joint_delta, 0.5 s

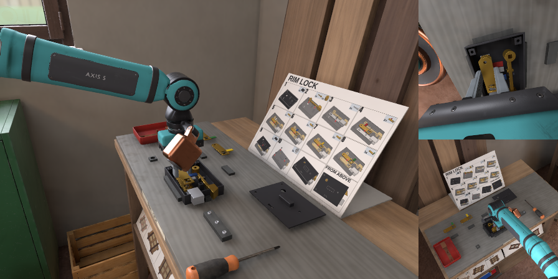R joints 1 4 104 0 72 87, 685 -16 60, 0 0 -100, 100 3 0, 26. Camera 464 -708 478, 37 84 -41, 92 -40 0

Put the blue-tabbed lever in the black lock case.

R500502504500495500494
